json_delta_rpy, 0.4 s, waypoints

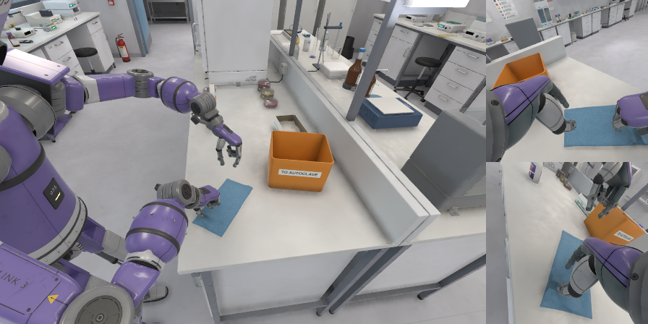R 422 40 30, 1 1 -100, 71 70 1, 22, tips 15 21 124, 15 72 125, 6 44 74, -10 40 66. L 510 153 136, -11 -32 -94, -95 30 1, 16, tips 15 -25 124, 15 -69 125, 6 -43 75, -10 -40 67. Camera 474 -427 673, 11 73 -68, 99 -13 2

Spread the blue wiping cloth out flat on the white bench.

{"right": {"position": {"x": 0.0, "y": 0.2, "z": -13.0}, "rotation": {"roll": 0.0, "pitch": 0.1, "yaw": -0.5}, "thumb": {"thumb_x": 0.0, "thumb_y": 0.3, "thumb_z": 0.0}, "index": {"index_x": -0.6, "index_y": 0.7, "index_z": 0.5}, "middle": {"middle_x": 0.0, "middle_y": 0.0, "middle_z": -0.2}, "ring": {"ring_x": 0.0, "ring_y": 0.0, "ring_z": -0.4}}, "left": {"position": {"x": -0.1, "y": 0.3, "z": -0.2}, "thumb": {"thumb_x": -0.7, "thumb_y": 0.2, "thumb_z": 0.0}, "index": {"index_x": -0.3, "index_y": 0.0, "index_z": 0.0}, "middle": {"middle_x": 0.4, "middle_y": -0.7, "middle_z": 1.0}, "ring": {"ring_x": 0.0, "ring_y": -0.3, "ring_z": -0.3}}}
